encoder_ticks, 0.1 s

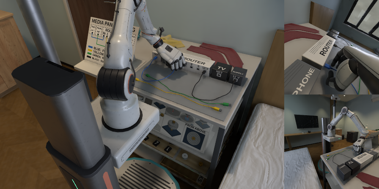R joints -22 43 98 -68 68 132, 652 67 28, 21 -4 -98, -1 -100 4, 7, tips 24 46 155, 26 87 157, 9 62 105, -14 57 93, -31 57 83. Torso joints 545. Base. Camera -373 -469 797, 59 48 -65, 58 -81 -8
1798,2534,3164,1271,2817,3553,7,24,46,155,26,87,157,9,62,105,-14,57,93,-31,57,83,545,0,0,2048

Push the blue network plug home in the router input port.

1799,2536,3163,1271,2818,3552,0,24,52,155,26,82,157,9,62,105,-14,57,93,-30,56,84,545,0,0,2048
